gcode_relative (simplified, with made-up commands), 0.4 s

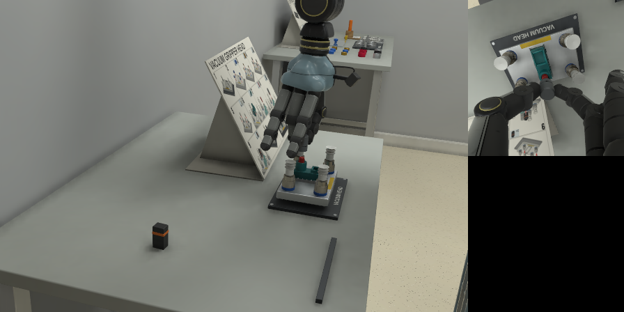R 343 93 132, 1 4 -100, 19 98 4, 17, tips 0 -19 175, 30 102 174, 0 20 177, -30 102 174. Base. Camera 49 1141 488, 37 -86 -35, -91 -41 5

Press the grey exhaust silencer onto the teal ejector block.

G91 G1 X-0.6 Y-1.3 Z-3.3 A0.0 B0.0 C0.0 S1.6
